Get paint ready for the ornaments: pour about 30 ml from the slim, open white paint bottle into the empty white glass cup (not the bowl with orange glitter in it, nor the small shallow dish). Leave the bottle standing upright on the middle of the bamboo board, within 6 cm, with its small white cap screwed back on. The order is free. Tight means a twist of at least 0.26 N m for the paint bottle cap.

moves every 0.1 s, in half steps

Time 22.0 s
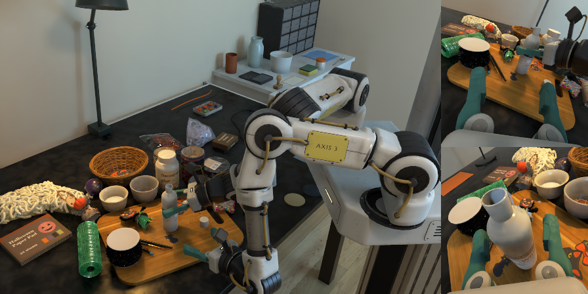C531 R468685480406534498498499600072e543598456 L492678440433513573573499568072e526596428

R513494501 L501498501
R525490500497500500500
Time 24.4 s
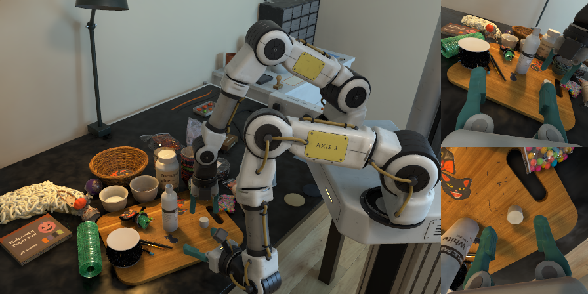C531 R495692483501600500600499507050e530571491 L492678440433513573573499568072e526596428

hold
hold
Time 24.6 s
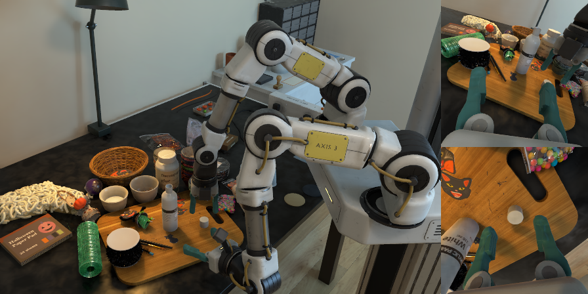C531 R495692483500600500600500507050e530571491 L492678440433513573573499568072e526596428

L503496500
hold
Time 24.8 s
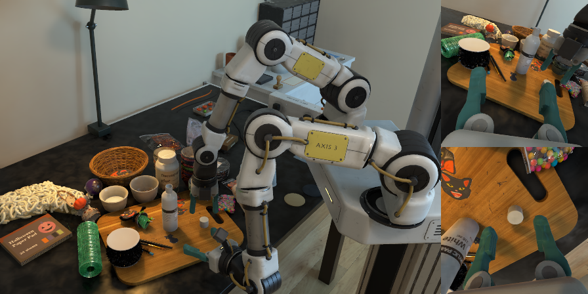C531 R495692483500600500600500507050e530571491 L492678440433513573573499568072e526596428

hold
hold
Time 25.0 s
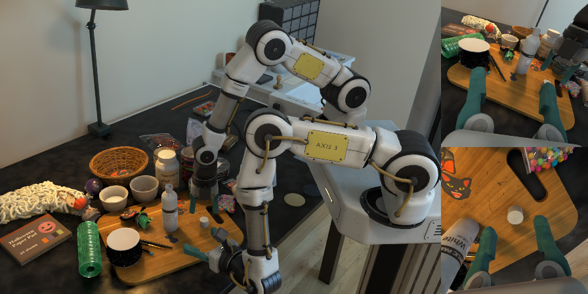C531 R495692483500600500600500507050e530571491 L492678440433513573573499568072e526596428

R503508500
R504520499
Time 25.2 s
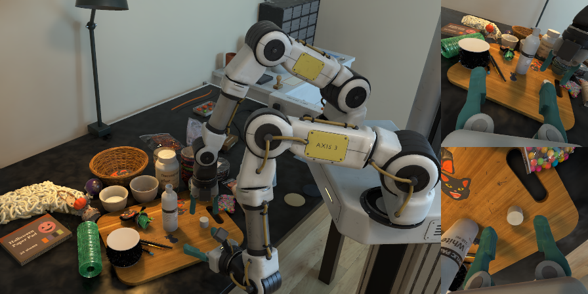C531 R495693483500600500600500507050e530571491 L492678440433513573573499568072e526596428

R504536499
R501544499
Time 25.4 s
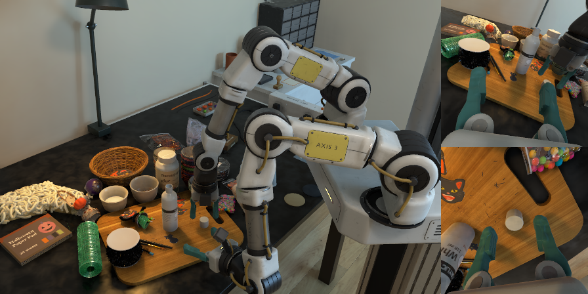C531 R495698483501600500600499507050e528574490 L492678440433513573573499568072e526596428

R500538500
R503528500
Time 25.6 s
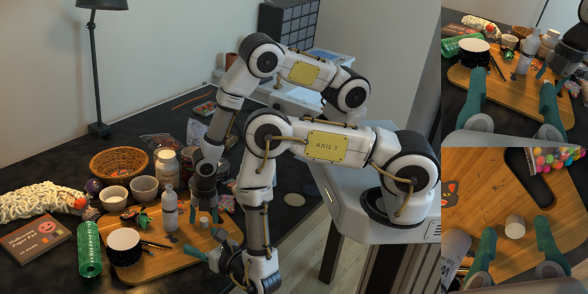C531 R495701483501600500600499507050e526578490 L492678440433513573573499568072e526596428

R503514500
R503504500501500501465
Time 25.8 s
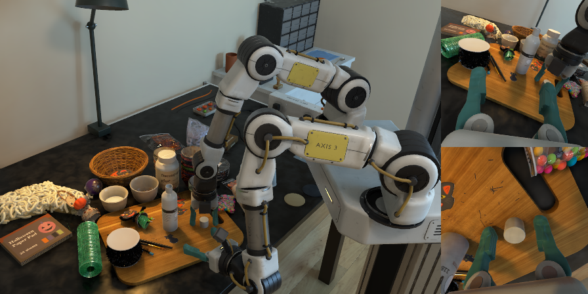C531 R495703483501600500600499507050e525580490 L492678440433513573573499568072e526596428

hold
hold
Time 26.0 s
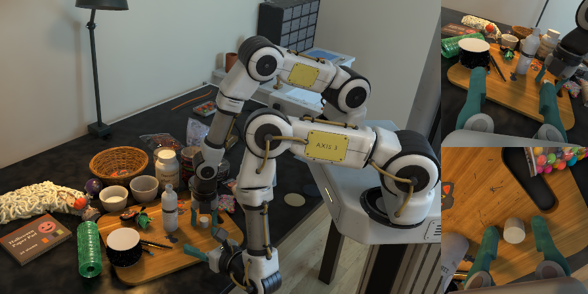C531 R495703483500600500600500507034e526580489 L492678440433513573573499568072e526596428

hold
hold
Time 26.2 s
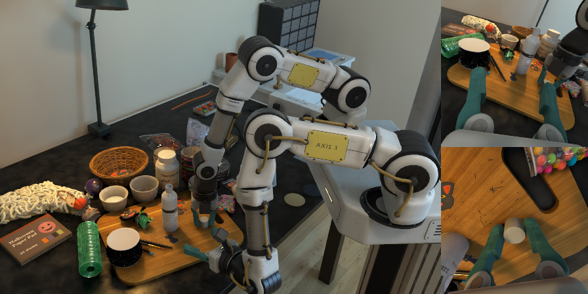C531 R495703483500600500600500507025e526580489 L492678440433513573573499568072e526596428

hold
hold
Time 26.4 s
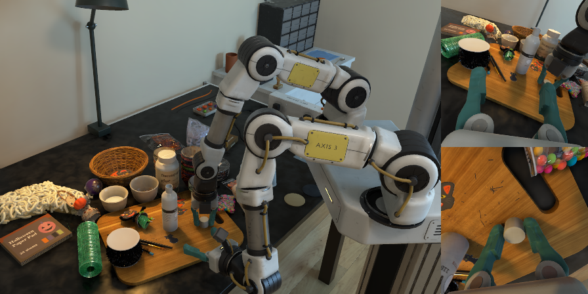C531 R495703483500600500600500507025e526580489 L492678440433513573573499568072e526596428

hold
hold
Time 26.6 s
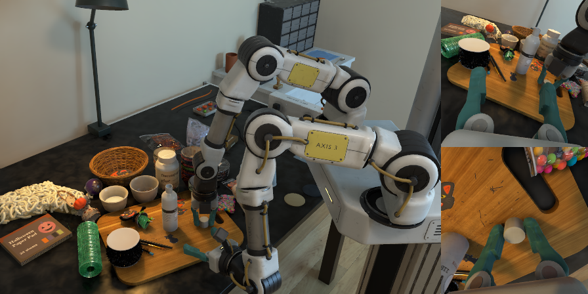C531 R495703483500600500600500507025e526580489 L492678440433513573573499568072e526596428

R501484501
R501464501 L503498503
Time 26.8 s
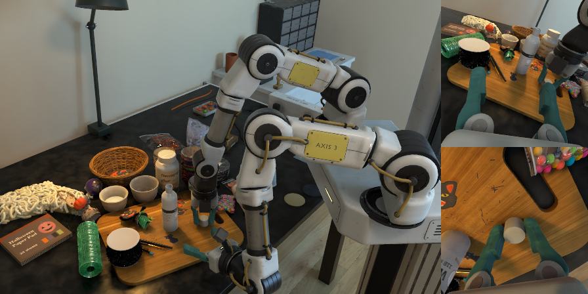C531 R495701483500600500600500507025e526579489 L492678440433513573573499568072e526596428

R500436500500494500500 L500500508500498500500
R499410499499482499500 L495504520
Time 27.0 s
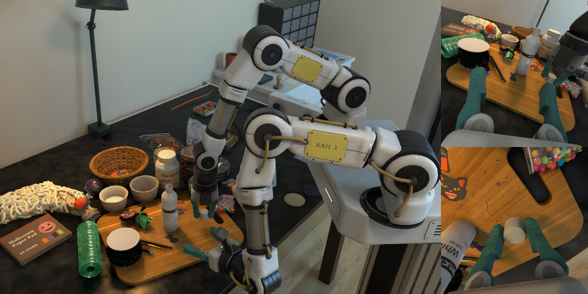C531 R495693482499600500599500510025e528574490 L492678441432513572573499568072e526596428

R494392497499464499500e544426515 L486508543500494500500e505504527
R490384499501446499500e548428519 L478514562499492501500e508506544
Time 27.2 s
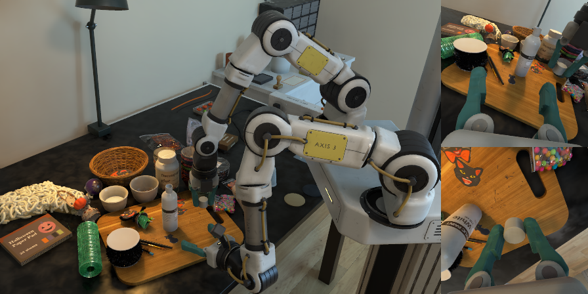C531 R494682482499600500597501526025e533566492 L490679446431513571571499570072e526596431

R487386499501434499500e546438528 L471516578497490500500e515512565
R484396499501428499500 L467518580499488499500e523516582
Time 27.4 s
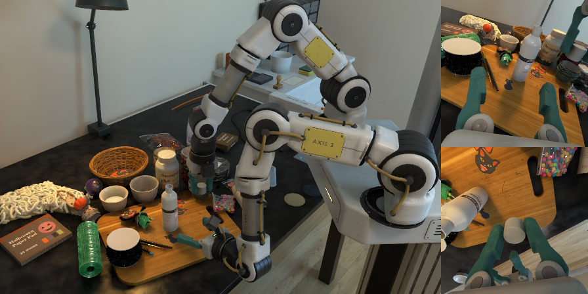C531 R493670482500600500588500548025e538558495 L486681455428513569569500572072e527598437

R472414497500418500500 L466520584500488500500e531522586
R460432498500410497500 L463520584500488500500e535526582
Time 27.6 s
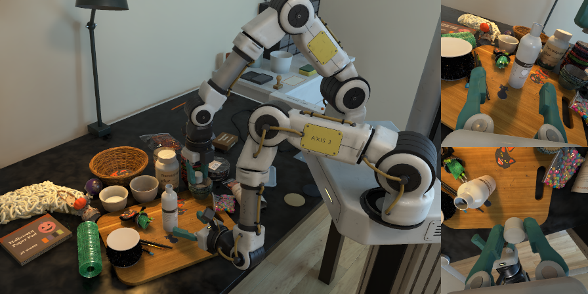C531 R489661482499600500568500573025e542555498 L482684463426513566566500575072e530600446

R448456493500402497500 L461518580500488500500e538524573
R440472489500396500500 L464514571500488500500e537524565
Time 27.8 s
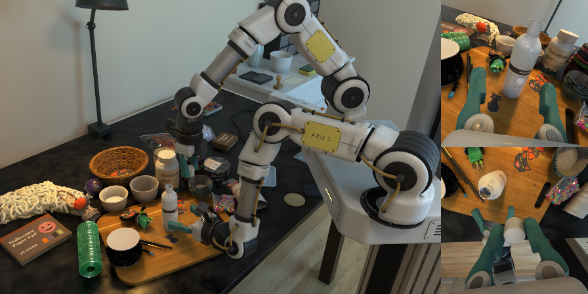C531 R483658482501600500537499593025e541555501 L478686472423513563563500577072e534603454

R440482489499396501500 L467512560e532522548
R443484489499406501500e482520513 L468506547499494499500e524520532
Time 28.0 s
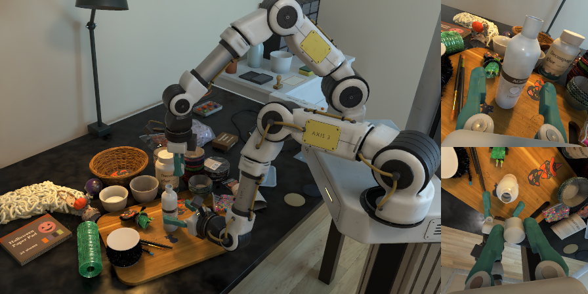C531 R477656481501600500501500600025e537558503 L474687478422513561562499579072e537605459

R457490492499428501500e475530512 L466506534499496499500e520522525
R473490493500454500500 L469502526e517522520
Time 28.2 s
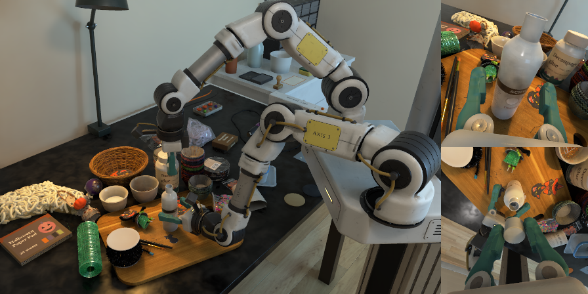C531 R472655481500600500477500597025e535561504 L470688481422513561561499579072e540608462

R486496497501476501500 L480502517e513518513
L490500510500500500462e510512510
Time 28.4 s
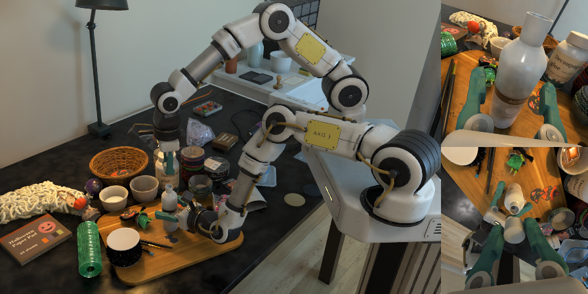C531 R471654481500600501471500596025e533562505 L468688483422513561561499579072e541610463

hold
R504498499
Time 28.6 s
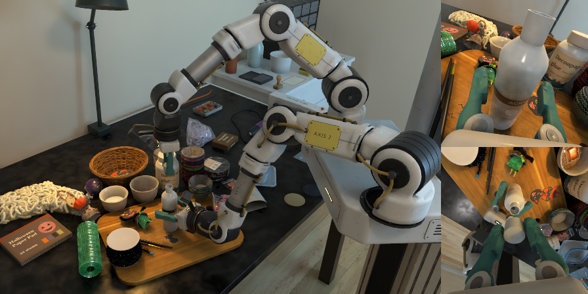C531 R471655480500600501471499596025e533562505 L468689483422513561561499579066e542611464

hold
hold
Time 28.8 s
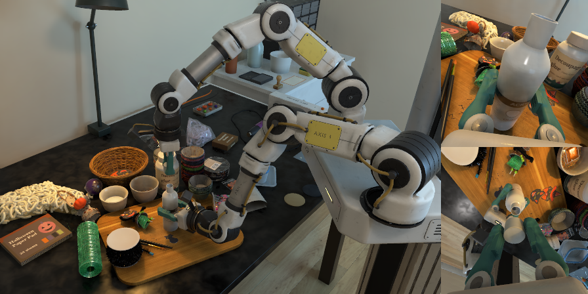C531 R471654480500600501471499596025e533562505 L468688483422513561561499579040e542610464

hold
hold
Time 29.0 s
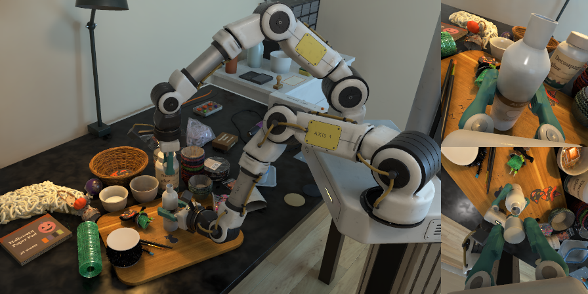C531 R471654480500600501471499596025e533562505 L468688483422513561561499579040e542610464

hold
L501498499500500500490
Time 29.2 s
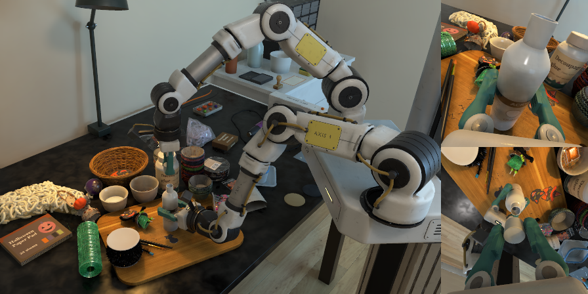C531 R471654480500600501471499596025e533562505 L468688483422513561561499579040e542610464

hold
R504508501493500499500e492512523
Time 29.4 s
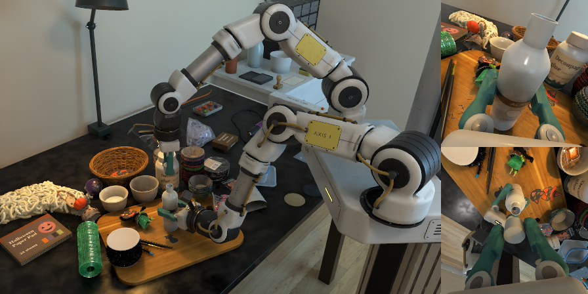C531 R471655480500600500471500596025e533562505 L468688483422513561561499579040e542610464

R506526506480500495500e479528561
R504538510470500490500e471550595
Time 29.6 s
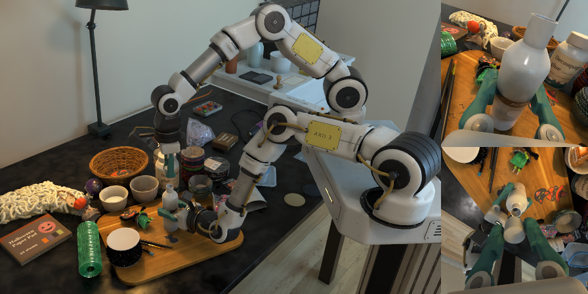C531 R471658481503600492471509595025e532565510 L468688483422513561561499579040e542610464

R500538511463500489500e471572615
R500532508466500492500e481580608
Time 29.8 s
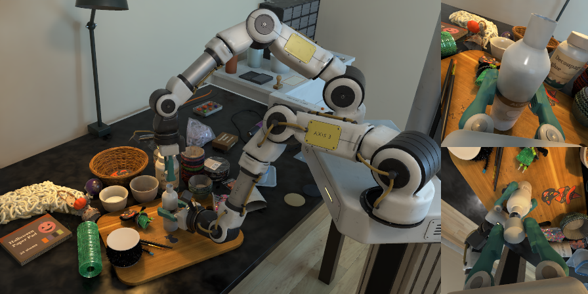C531 R471662482507598482471519594025e528572522 L468688483422514561561499579040e542610464

R500524506473502496500e491570581
R501516501483502497500e496550547
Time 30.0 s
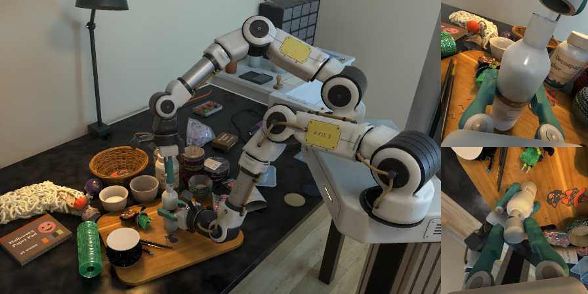C531 R471665483509595471473530591025e528579531 L468688483422514561561499579040e542610464

R500510497e496530518
R501508493497500500500e494514503
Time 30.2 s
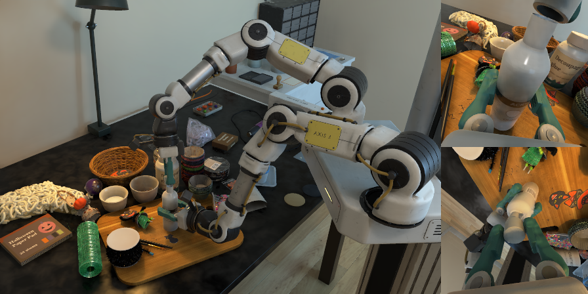C531 R471666483509595469473532591025e527582533 L468688483422513561561499579040e542610464

R506504491
R507502490500500500500
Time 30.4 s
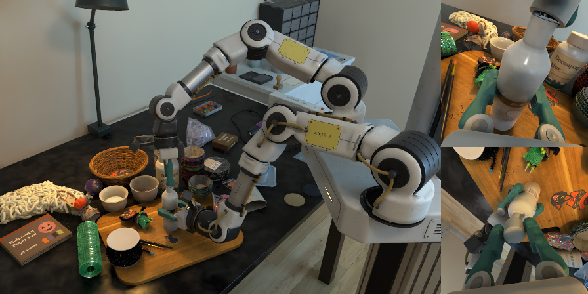C531 R471667482509595469473533591025e527582533 L467688483422513561561499579040e542610464

R506500489
R506498489
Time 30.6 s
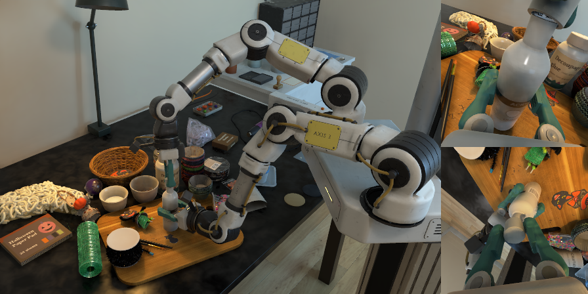C531 R471667481509595469473532591025e527582533 L468688483421513561561499579040e542610464

hold
R506498494507500501500
